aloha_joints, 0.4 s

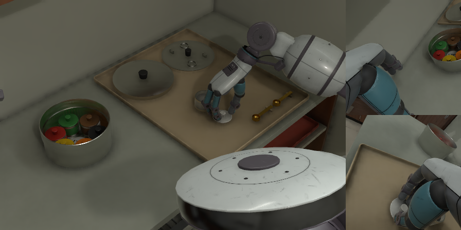R joints -11 69 61 111 110 -83 -50, 485 -581 35, 0 0 -100, 58 81 0, 26, tips 22 35 154, 30 81 155, 6 82 155. L joints 118 24 -46 92 71 -95 13, 806 6 263, 0 1 -100, -71 70 0, 119, tips 21 14 152, 30 -130 154, 6 -130 154. Torso joints 280. Base. Camera 23 497 1047, 38 -64 -66, -86 -51 0
[2.051, 0.421, -0.802, 1.604, 1.242, -1.652, 0.219, 1.00, 0.021, 0.014, 0.152, 0.030, -0.130, 0.154, 0.006, -0.130, 0.154, -0.185, 1.210, 1.065, 1.929, 1.913, -1.440, -0.870, 0.22, 0.022, 0.035, 0.154, 0.030, 0.081, 0.155, 0.006, 0.082, 0.155, 0.280, 0.000, 0.000, 0.000]

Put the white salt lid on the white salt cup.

[2.051, 0.420, -0.802, 1.603, 1.242, -1.652, 0.218, 1.00, 0.021, 0.014, 0.152, 0.030, -0.130, 0.154, 0.006, -0.130, 0.154, -0.185, 1.209, 1.060, 1.929, 1.911, -1.435, -0.874, 0.22, 0.022, 0.034, 0.154, 0.030, 0.081, 0.155, 0.006, 0.082, 0.155, 0.280, 0.000, 0.000, 0.000]
